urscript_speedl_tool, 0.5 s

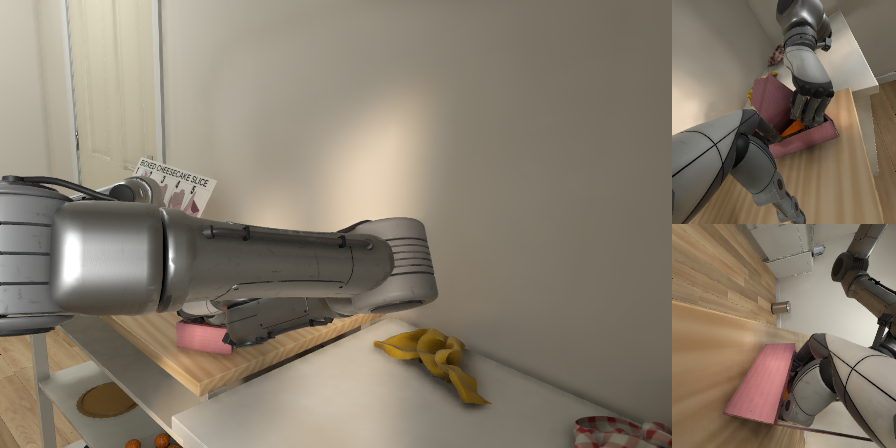R -225 490 963, 10 72 69, -98 -3 18, 17, tips 14 26 134, 16 70 136, 7 48 72, -11 45 64. L -292 458 1030, 0 100 0, -98 0 19, 71, tips 9 10 133, 17 -107 136, 6 -47 81, -11 -43 72. Base. Camera 527, 2 27 96, 100 -6 0

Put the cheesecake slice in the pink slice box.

speedl(in_tool([0.001, 0.000, 0.001, 0.00, 0.00, 0.00]), a=5) # right
rq_move(210) # right
set_thumb([-0.004, -0.011, 0.001]) # right
set_index([-0.001, 0.012, 0.002]) # right
set_middle([0.000, 0.000, 0.000]) # right
set_ring([0.000, 0.000, 0.001]) # right
speedl(in_tool([0.000, 0.002, 0.002, 0.00, 0.00, 0.00]), a=5) # left
rq_move(80) # left
set_thumb([0.000, 0.000, 0.000]) # left
set_index([0.000, 0.000, 0.000]) # left
set_middle([0.000, 0.000, 0.000]) # left
set_ring([0.000, 0.000, 0.000]) # left
set_base([0.000, 0.000, 0.000])
